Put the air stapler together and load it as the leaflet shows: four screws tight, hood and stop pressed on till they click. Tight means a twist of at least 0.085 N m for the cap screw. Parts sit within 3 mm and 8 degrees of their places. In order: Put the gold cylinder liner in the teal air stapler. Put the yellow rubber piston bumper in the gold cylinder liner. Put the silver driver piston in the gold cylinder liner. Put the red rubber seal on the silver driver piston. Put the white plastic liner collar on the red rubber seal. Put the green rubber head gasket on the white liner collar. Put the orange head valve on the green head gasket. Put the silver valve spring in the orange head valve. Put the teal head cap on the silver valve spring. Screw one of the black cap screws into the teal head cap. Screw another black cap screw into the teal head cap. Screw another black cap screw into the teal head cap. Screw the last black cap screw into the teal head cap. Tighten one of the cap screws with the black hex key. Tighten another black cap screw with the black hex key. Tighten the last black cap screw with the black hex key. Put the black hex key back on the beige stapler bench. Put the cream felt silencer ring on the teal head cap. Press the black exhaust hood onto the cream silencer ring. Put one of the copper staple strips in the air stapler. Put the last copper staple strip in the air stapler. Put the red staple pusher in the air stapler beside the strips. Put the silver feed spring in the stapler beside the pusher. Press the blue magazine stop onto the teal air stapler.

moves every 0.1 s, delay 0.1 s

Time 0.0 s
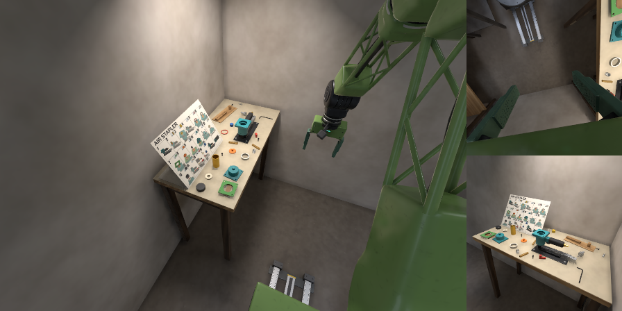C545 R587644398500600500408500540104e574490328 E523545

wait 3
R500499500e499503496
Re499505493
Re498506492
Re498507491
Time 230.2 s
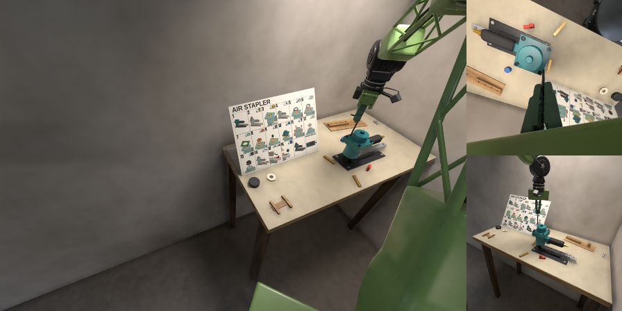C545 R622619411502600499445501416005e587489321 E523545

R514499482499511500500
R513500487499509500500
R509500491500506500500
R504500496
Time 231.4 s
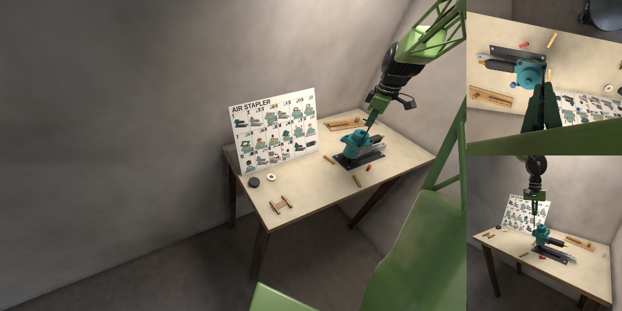C545 R627619403502600499432501426005e590487318 E523545

R500510500
R500510500
R500508500
R500506500
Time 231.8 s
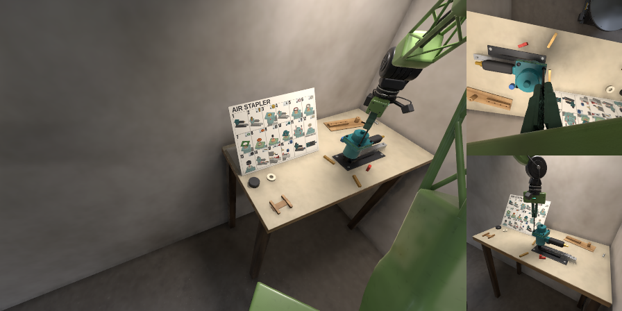C545 R627622403502600499432500426005e590488319 E523545

R500504500
R500504500
hold
hold
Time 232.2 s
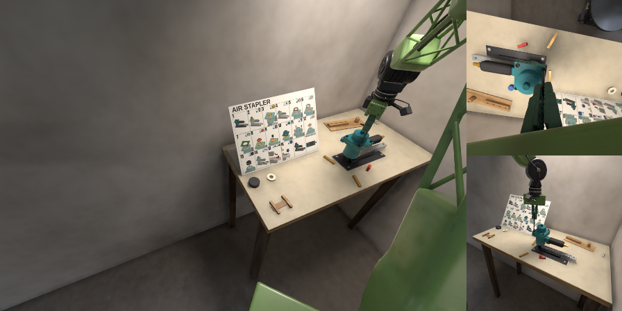C545 R627624403502600499432500426005e591489320 E523545

hold
hold
hold
R501502501500508500500
R501502501500517500500
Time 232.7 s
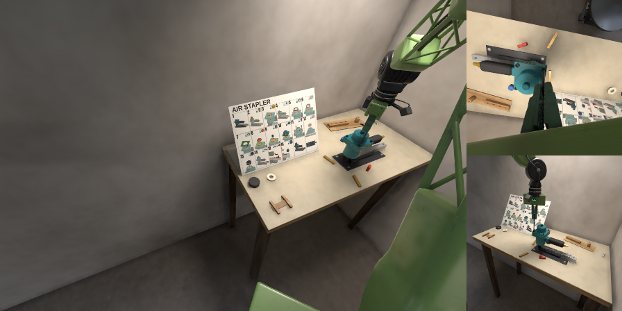C545 R627624403502600499432501427005e591489320 E523545

R501502501500520500500
R501502501501521500500
R501502501500521500500
R502502501500521500500
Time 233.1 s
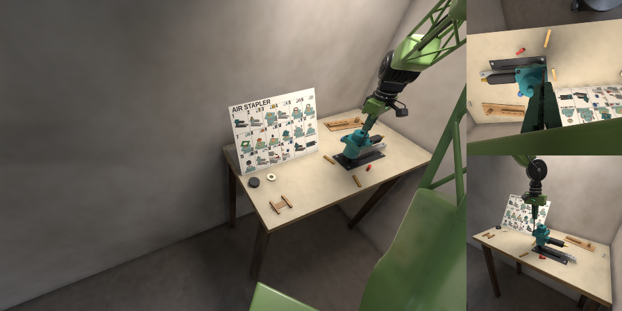C545 R628624404502600499414501450005e591489321 E523545

R502502501500522500500
R501502501500521500500
R501502501500513500500
hold
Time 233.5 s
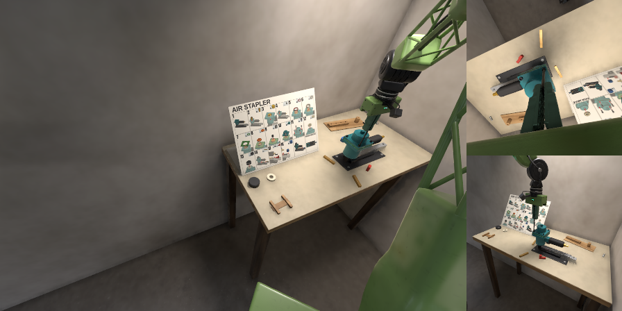C545 R628624404502600498403501475005e592490321 E523545

hold
R500502500500502500500
hold
hold
R499502500500490500500
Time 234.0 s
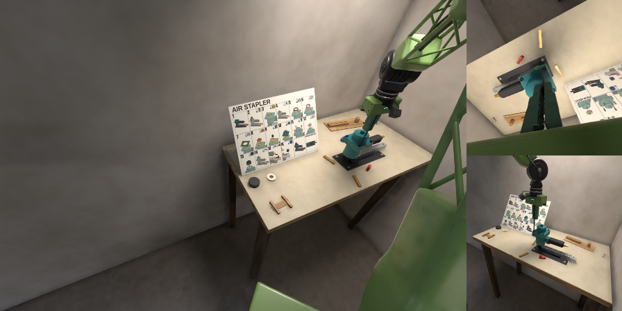C545 R629624404502600499403501477005e592490321 E523545

R499501500500481500500
R499500500499486500500
R500497500
R501493500500500500500
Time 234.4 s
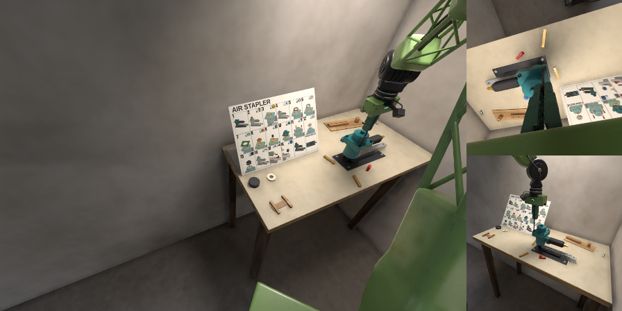C545 R628624404502600498408501460005e591490321 E523545

R504490500501504500500
R511490501500513500500
R519492501500523501500
R524494503500529501500
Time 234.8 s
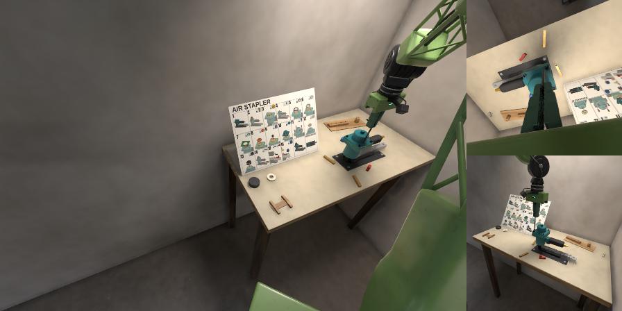C545 R631620404501600498404501473005e592489320 E523545

R525496506500533500500
R523498510499534500500
R520499514500531500500
R515500512500524500500
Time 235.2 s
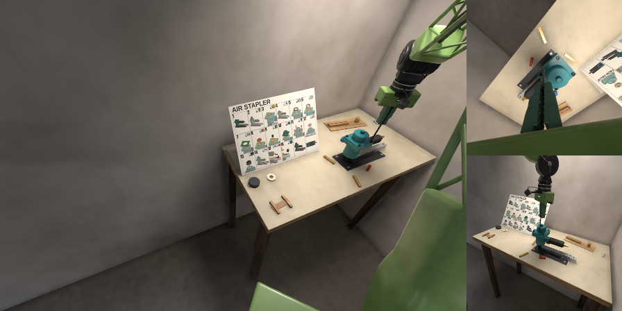C545 R641618407499600497402500521005e598491321 E523545

R510501508500517499500
R505500504500509499500
hold
hold
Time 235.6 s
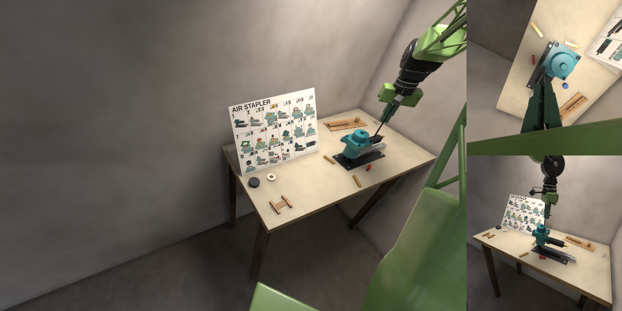C545 R645619410500600498409501541005e601494324 E523545

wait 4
R500503500
R500507500
R500510501
R500511500
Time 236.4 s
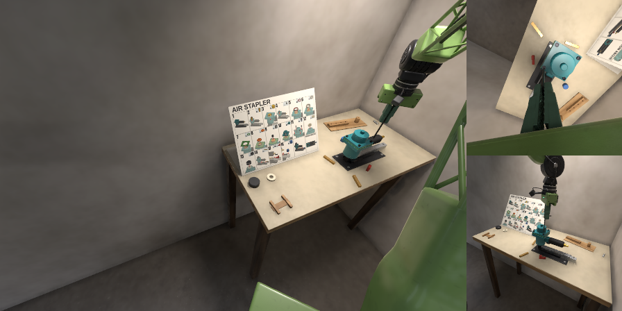C545 R645620410500600498409501541005e601494325 E523545

R500509500
R500506500
R500504500
R500504500
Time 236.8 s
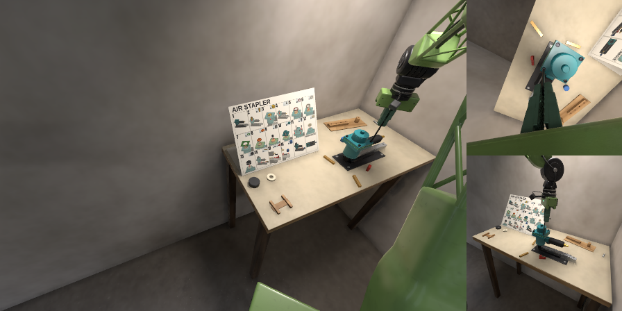C545 R645623410500600497409501541005e602496326 E523545

hold
hold
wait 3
R501501500500508500500
R502501500500517500500
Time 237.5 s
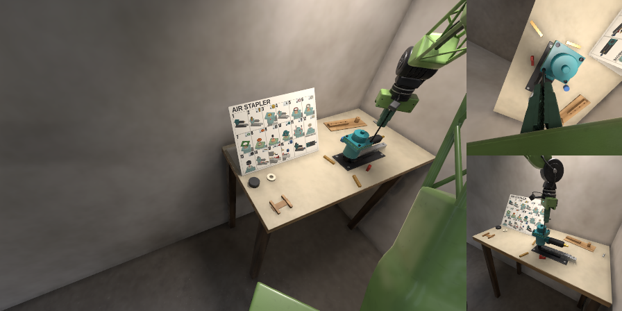C545 R645624410500600498409501541005e602496327 E523545

R502501499500521500500
R502501499500521499500
R501501499500521499500
R501502499500521500500
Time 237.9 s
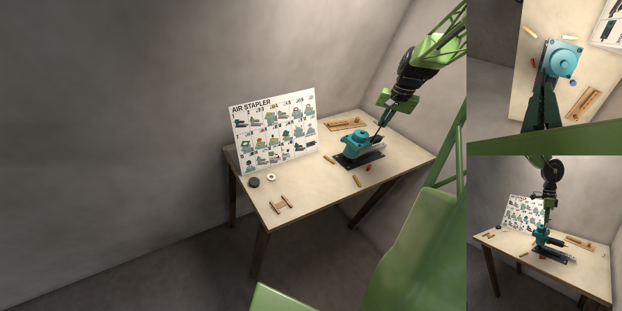C545 R646624410499600498423501563005e602496326 E523545

R501502499500521500500
R501502499500520500500
R500502500500514500500
hold
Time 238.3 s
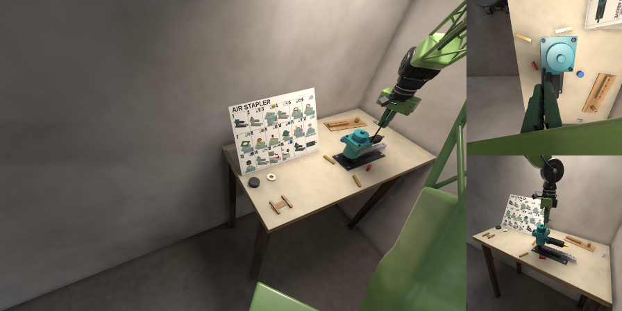C545 R646624409499600498444501583005e602496326 E523545

hold
hold
hold
R500502501500490501500
R499502502500481501500
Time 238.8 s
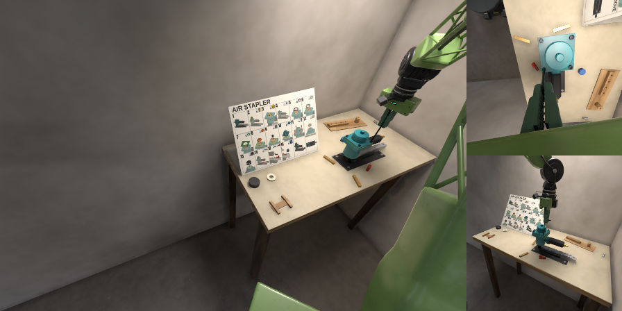C545 R646624409499600498448501585005e602496326 E523545

R500502502500486500500
R500502501500494500520
hold
R500501500
